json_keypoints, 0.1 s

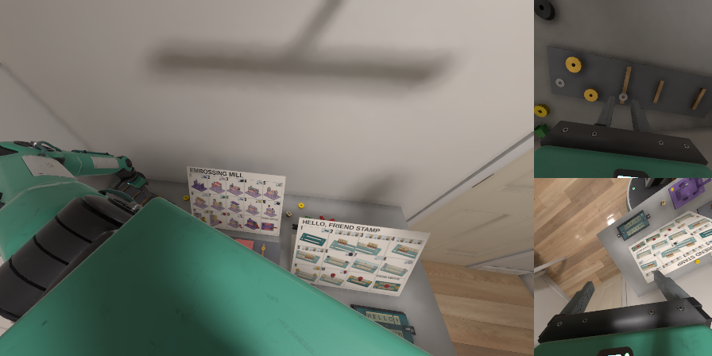R 406 -410 495, 0 0 -100, 0 100 0, 110. L 267 841 54, 0 0 -100, -7 100 0, 30. Base. Head 29 52. Camera 119 38 825, 54 30 -78, 48 -88 0
{"right": {"points": [406.5, -409.5, 615.0, 406.3, -474.5, 495.0, 406.2, -344.5, 495.0]}, "left": {"points": [266.9, 841.1, 173.6, 265.6, 865.7, 53.5, 269.3, 815.7, 53.7]}, "base": [0.0, 0.0, 0.000], "head": [0.501, 0.900]}

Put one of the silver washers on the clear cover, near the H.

{"right": {"points": [406.8, -409.2, 615.0, 406.5, -474.3, 495.1, 406.4, -344.3, 494.9]}, "left": {"points": [267.4, 840.3, 168.2, 266.1, 865.1, 48.2, 269.9, 815.1, 48.3]}}
